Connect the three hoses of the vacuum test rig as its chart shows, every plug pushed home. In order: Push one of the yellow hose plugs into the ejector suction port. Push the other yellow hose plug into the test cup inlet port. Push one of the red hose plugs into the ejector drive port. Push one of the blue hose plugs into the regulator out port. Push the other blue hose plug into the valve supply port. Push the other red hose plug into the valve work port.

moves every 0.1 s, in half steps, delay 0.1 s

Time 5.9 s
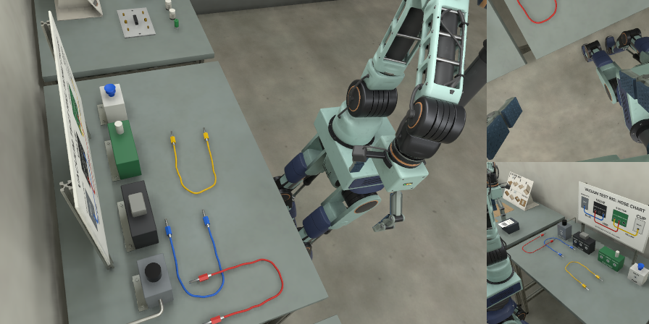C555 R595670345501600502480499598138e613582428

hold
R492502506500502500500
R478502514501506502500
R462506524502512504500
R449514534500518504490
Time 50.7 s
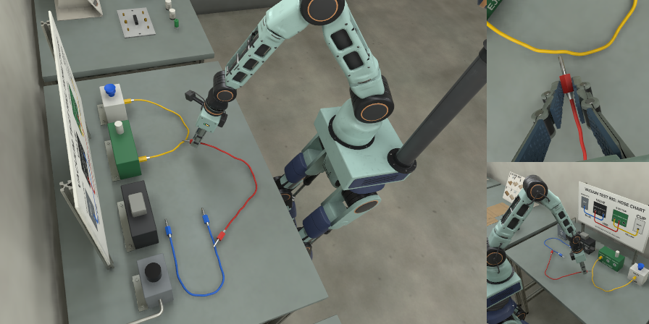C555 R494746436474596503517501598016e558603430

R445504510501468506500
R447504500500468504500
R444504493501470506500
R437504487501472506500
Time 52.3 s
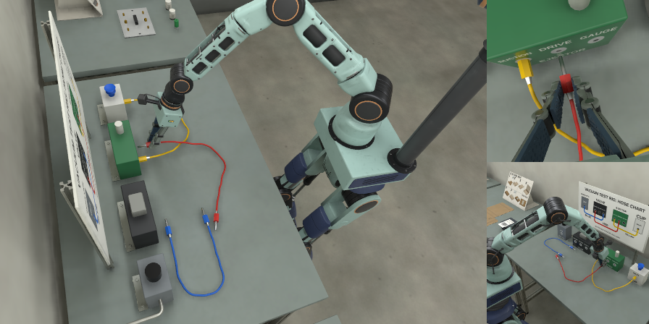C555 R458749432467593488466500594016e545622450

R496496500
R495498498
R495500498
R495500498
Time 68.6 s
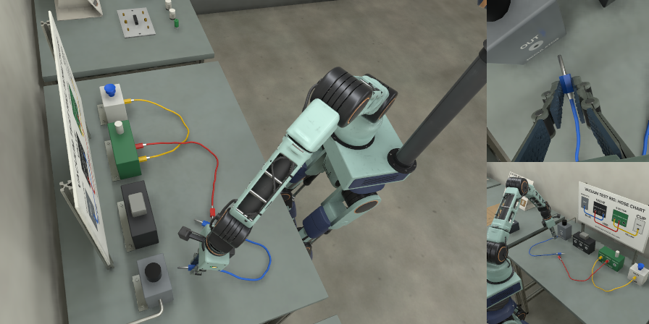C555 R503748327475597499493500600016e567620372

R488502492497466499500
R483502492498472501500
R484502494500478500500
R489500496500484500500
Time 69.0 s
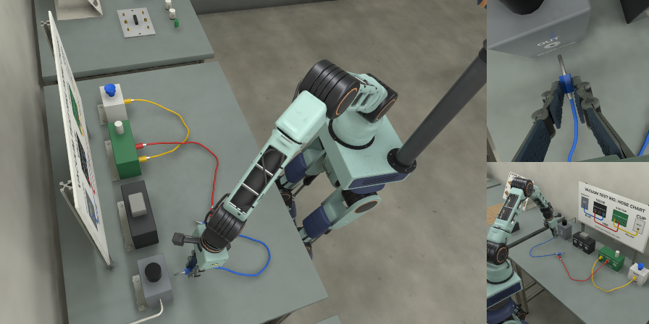C555 R500749325476597492468500595016e560621378

R493500499
hold
R500500500
hold
hold
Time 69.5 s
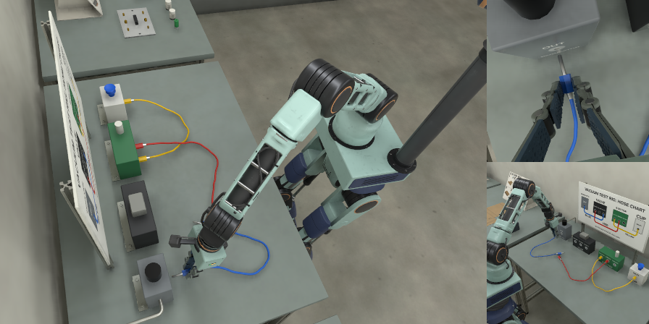C555 R499749325476597491465500594016e559621379

R499498498
R497496497
R497496497
R495498498
R494500496
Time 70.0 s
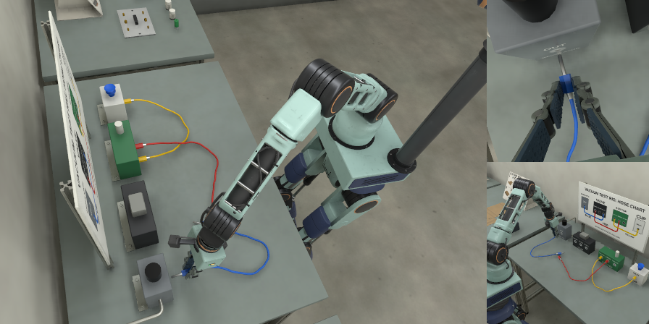C555 R498748325476597491465500594016e559621379

R494500496
R492500497
R492500497
R493500499
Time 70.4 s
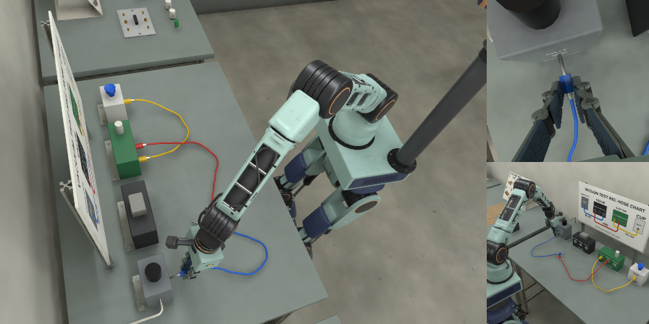C555 R497748324476597491465500594016e559622379

R493500499
R494500496
R492500497
R492500497
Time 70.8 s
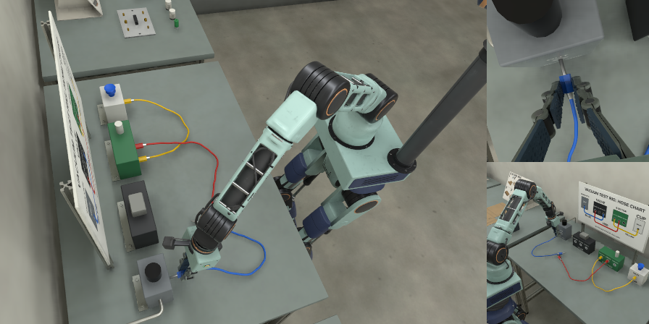C555 R495748324476597491465500594016e558623379

R492500497
R492500497
R492500497
R489500496
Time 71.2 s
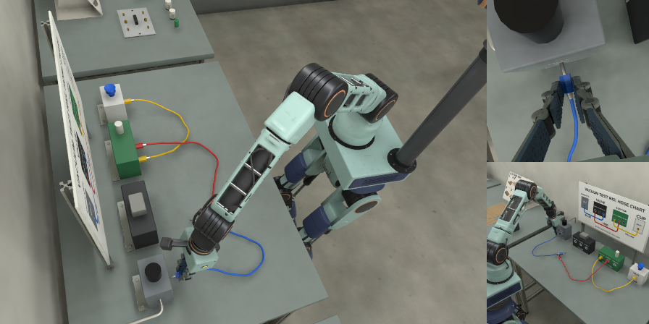C555 R494748323477597491465500594016e557624378

R489500496
R492500497
hold
hold
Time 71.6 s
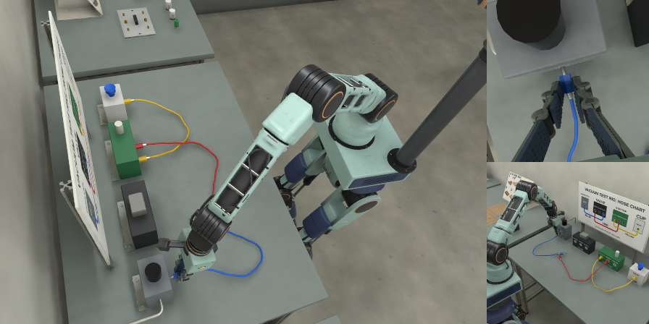C555 R493748323477597491465500594016e556625378

R495500498
R492500497
R489500496
R487500495
R485500496
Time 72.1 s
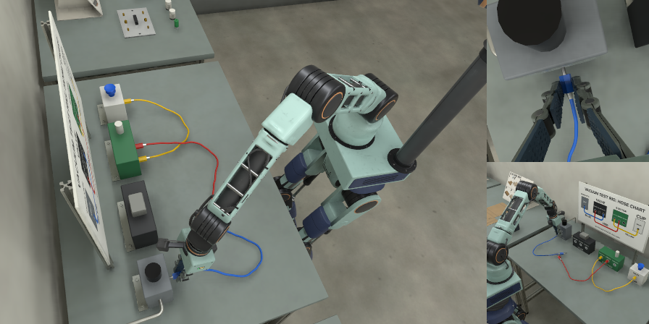C555 R492748323477597491465500594016e556626378

R484500494
R481500493
R481500493
R484500494
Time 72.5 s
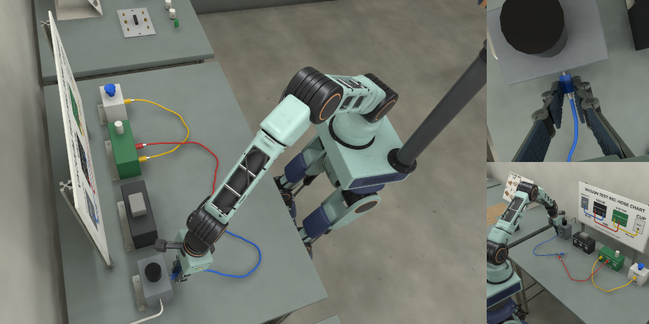C555 R491748322477597491465500594016e555627378

R484500494
hold
R485500496
R484500494
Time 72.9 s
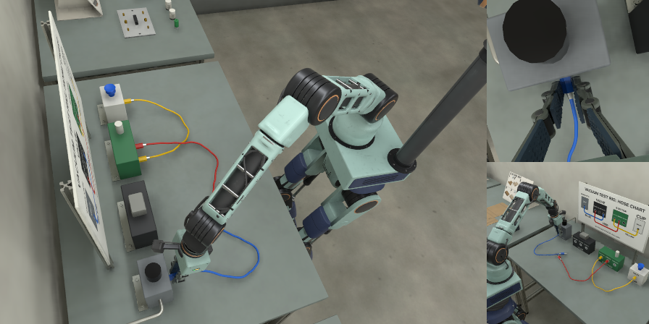C555 R490748322477597491465500594016e555628378

R482500495
R479500492
R478500490
R475500489
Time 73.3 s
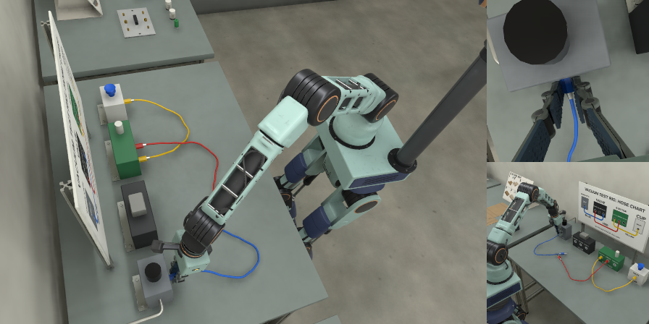C555 R490748322478597492465500594016e554629378

R473500488
R471500489
hold
R497504497500500500500
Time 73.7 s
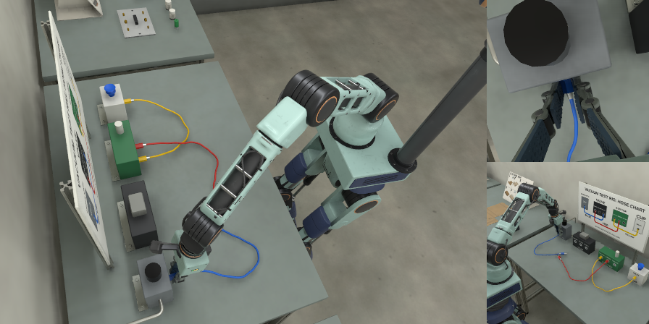C555 R490748321479597492465500594016e554629378

hold
hold
R495504498
hold
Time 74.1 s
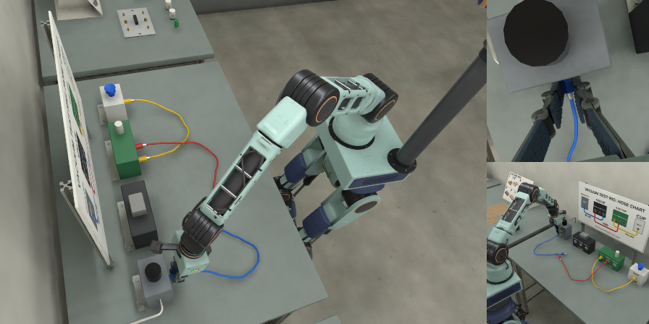C555 R490748321479597492465500594016e554629378

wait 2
R497504499
hold
R500504500
R503504501
R504504500
R505504502
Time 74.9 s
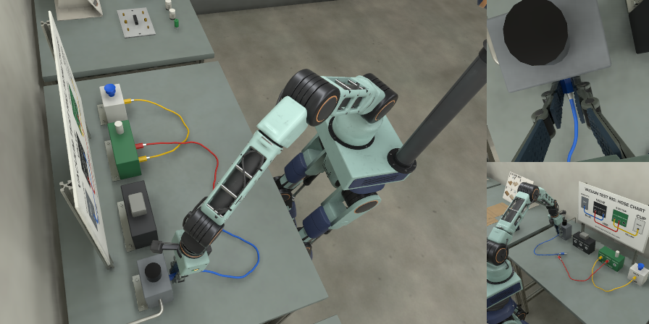C555 R490748322478597492465500594016e554628378

R508504503
hold
hold
R505504502
R503502501503500497522
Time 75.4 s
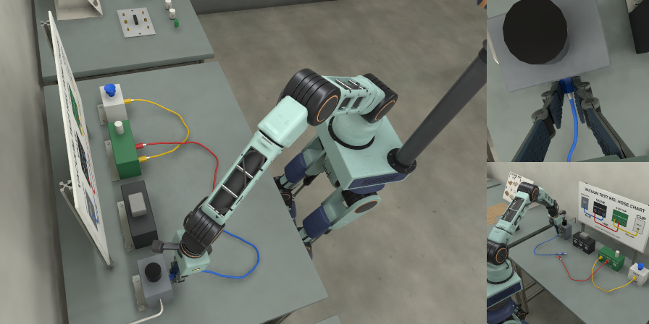C555 R490748322478597492465500594016e555628378

hold
hold
hold
R501498502
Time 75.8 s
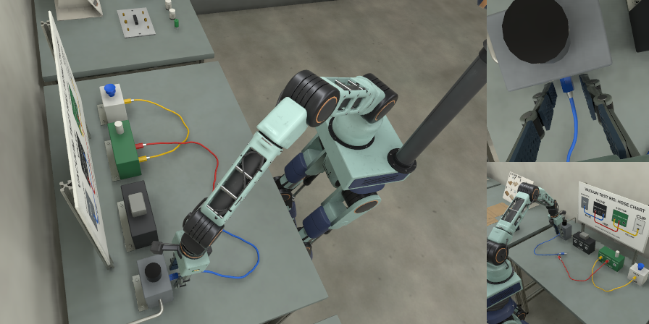C555 R490748322479597493465499594039e554629378

R503484503
R508468503
R510452502
R512448501
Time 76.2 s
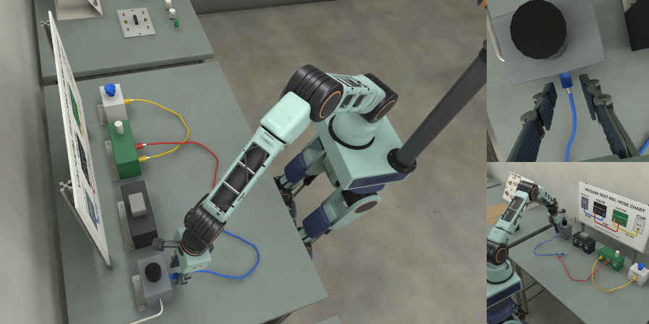C555 R491743322479597493465500594039e555626379

R507468501
R503490501
hold
hold
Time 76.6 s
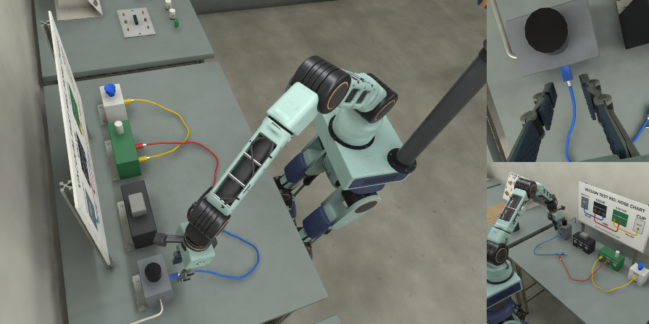C555 R492738322479597493465500594039e558621381

R509498509498504501503
R517500523499510503500
R526500539498518505496
R532500551499524507493
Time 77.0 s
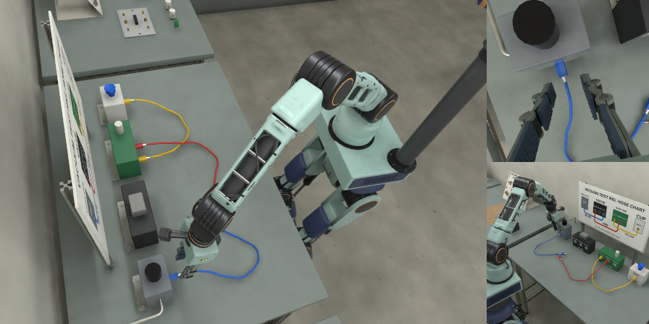C555 R495738326477597493470500595042e560619381

R537498562499530507500
R537500571499532507500
R534504575499534507500
R529510575500534504500
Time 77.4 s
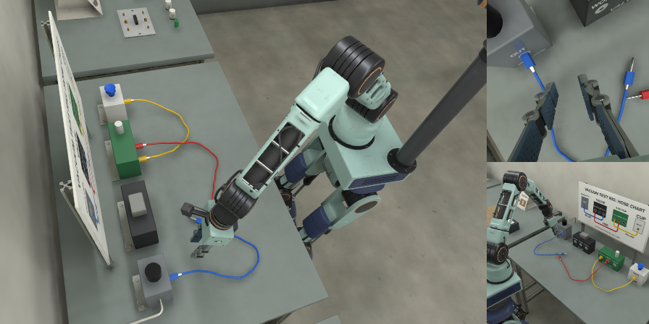C555 R504738342470595498496501600035e572608381

R523518575502534504500
R516528574502534504497
R514532569501530502507
R509532559501526502500
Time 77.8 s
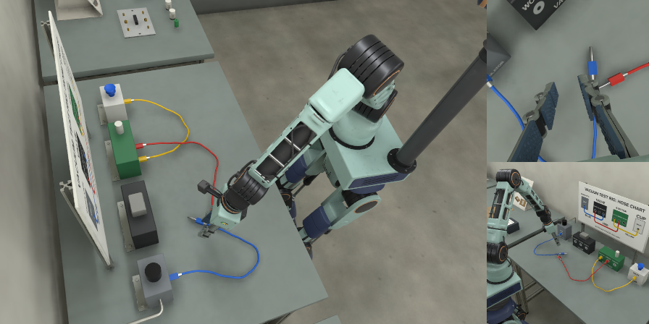C555 R508742356468594505518501598032e577606379

R505528546503520501500
R503522531503514501500
R500510515
hold
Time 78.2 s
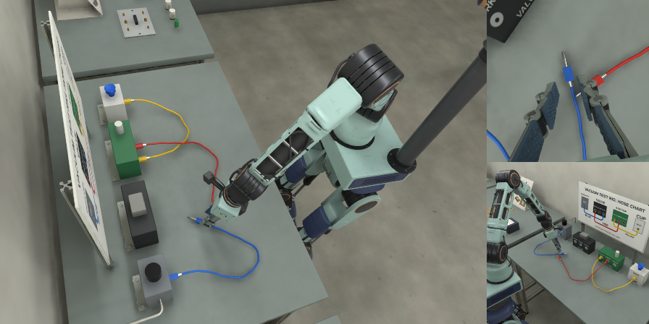C555 R509748365468594510531501595032e577609376

R500500500500500500503
hold
R500500500500500500496
hold
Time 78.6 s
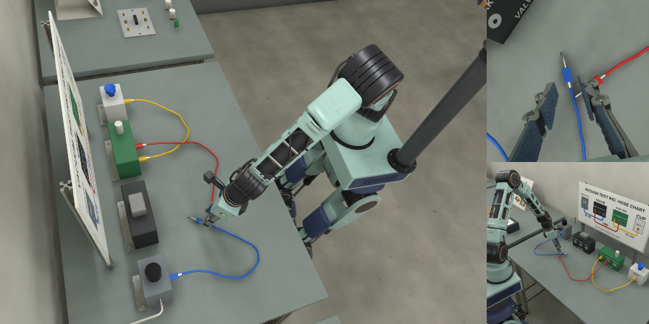C555 R509748365468594510532501595032e577609376

hold
hold
R496514500
R491528500
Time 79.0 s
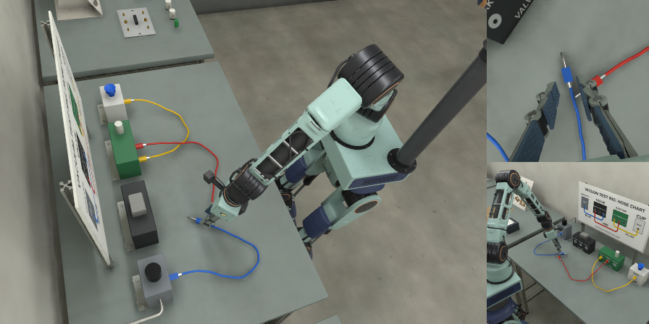C555 R509748365468594510532501595031e577609376

R487532501
R488530503500502500500
R488530503
R490528502
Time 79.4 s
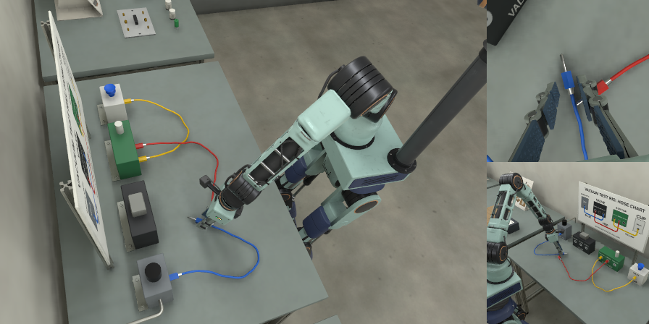C555 R506755366468594510532501595031e573614373

R495516502
R498504501
hold
hold
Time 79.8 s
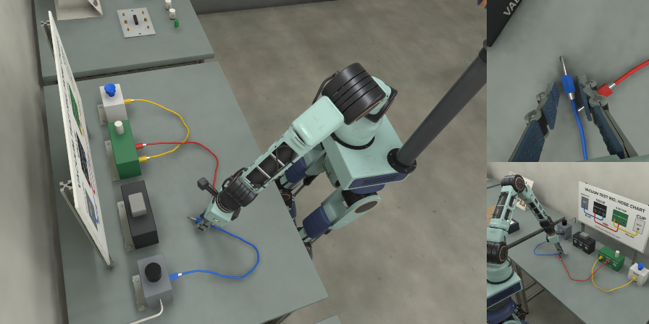C555 R505758366468594510532501595031e571617372

R500500500500500500470
hold
hold
hold
hold
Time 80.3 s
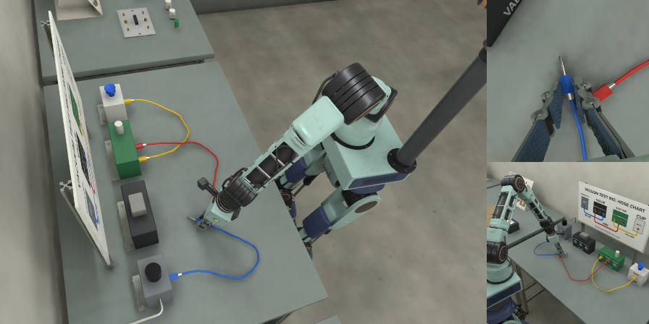C555 R505758366468594510532501595017e571617372

hold
hold
hold
R496492500
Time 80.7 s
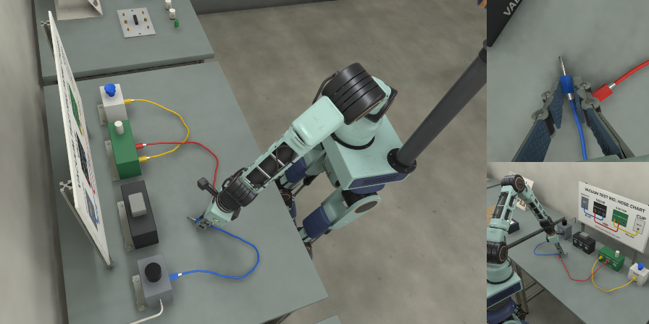C555 R505758366468594510532501595016e571617372

R488482499
R481474498
R475470498
R470474501500498500500
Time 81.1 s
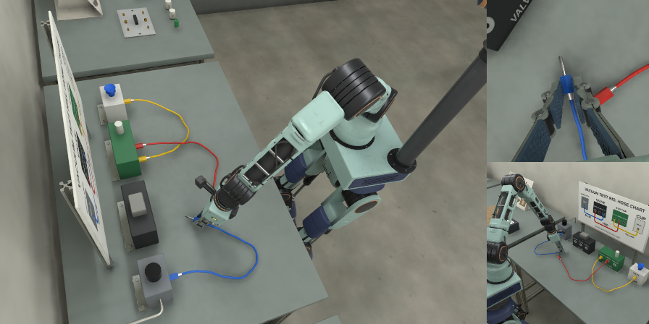C555 R503754366468594510532501595016e571615374

R464480503500494500500
R458484515500490500500
R457488526500490500500
R457490537500490500500
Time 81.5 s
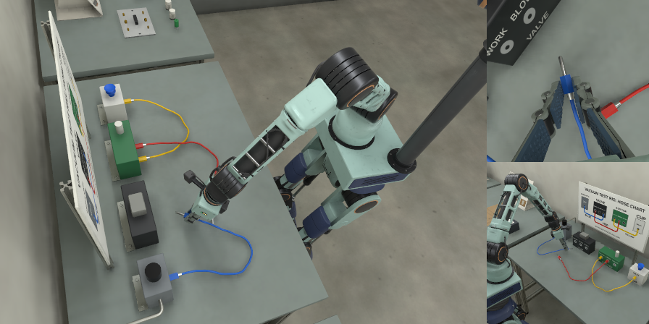C555 R495750367467594509528500596016e567614379

R460494542501488502500
R465496538500484500500
R472498535500478500500
R475498533500474500500
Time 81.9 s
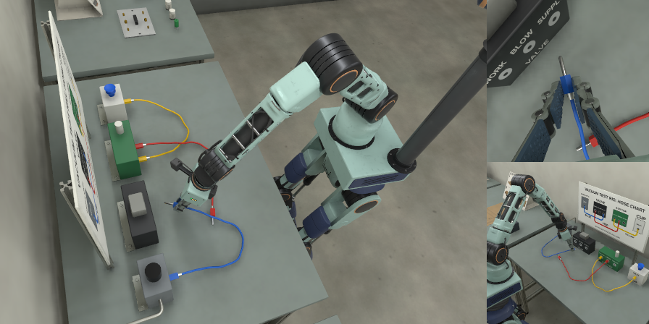C555 R487748376467594507519500598016e561613388

R482500532500472500500
R485498529500470500500
R486500526500468500500
R484502523499470498500
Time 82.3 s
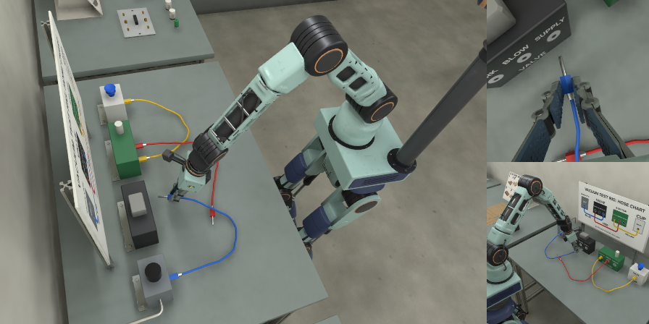C555 R482748383466594500498499600016e555611400

R482502519499470498500
R483498512498472501500
R483498506498476501500
R483498501500482500500
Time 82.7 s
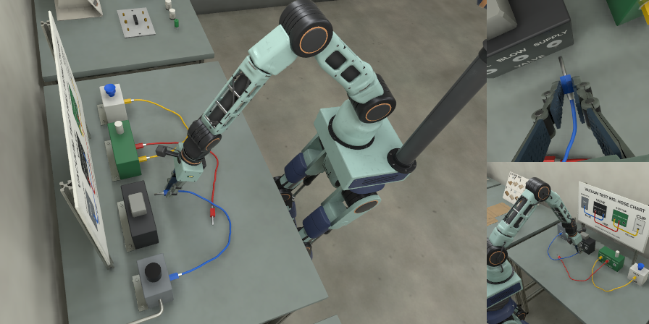C555 R478748387467594492475500597016e550612413

R486500498500488500500
hold
R498500501
hold
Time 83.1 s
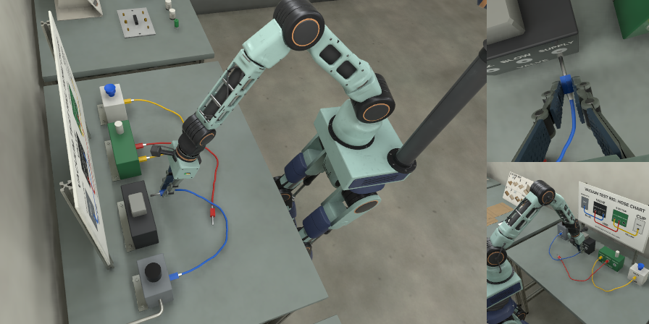C555 R475748387468594488466500594016e548614419

hold
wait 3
R499500498
R497500499
R497500499
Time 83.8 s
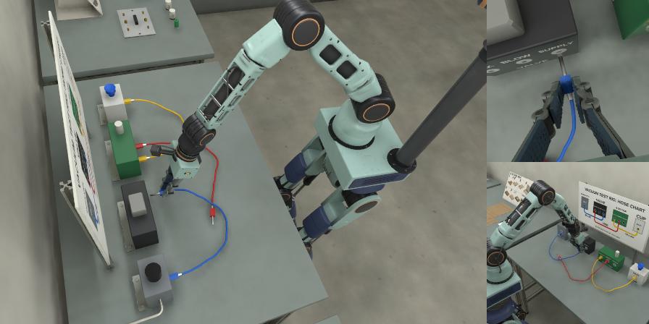C555 R475748387468594488466500594016e548614419

R496498500
R495498498
R492500497
R492502497
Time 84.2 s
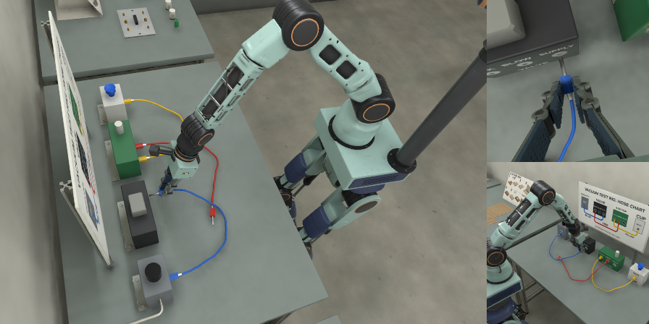C555 R474748386468594488466500594016e547614419

R492500497
R492500497
R495500498
R495500498
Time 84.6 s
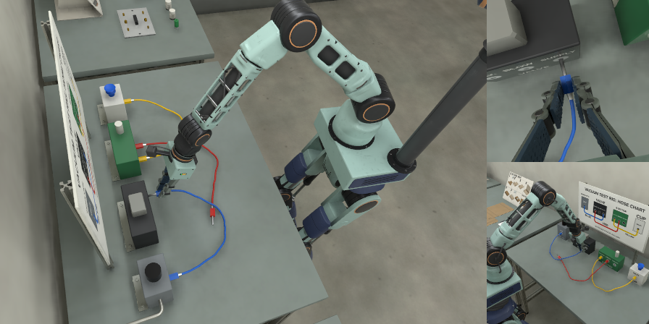C555 R472748386468594488466500594016e546615419

R494500496
R492500497
R492500497500498500500
R492500497e493506510
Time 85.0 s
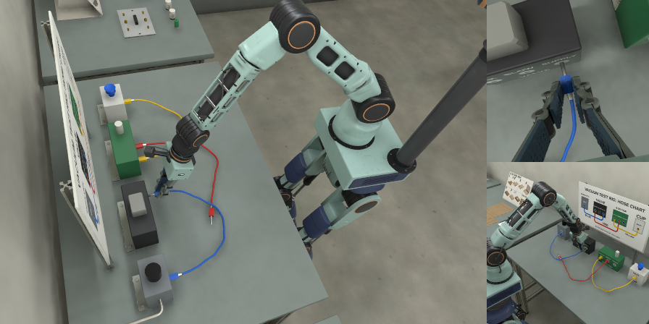C555 R471748385468594489466500594016e546616419

R490500498
R489500496
R489500496
R492500497
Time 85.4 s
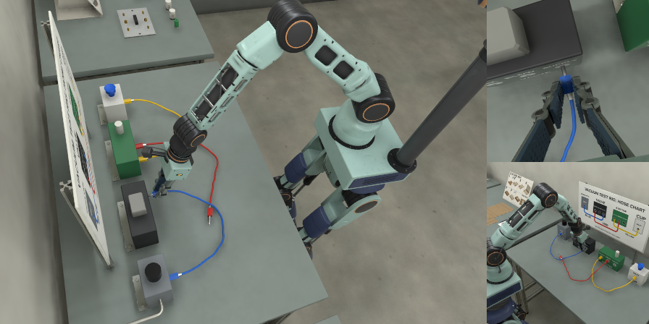C555 R470748385469594488465500594016e545617420

hold
hold
R495500498
R492502497
R489502496
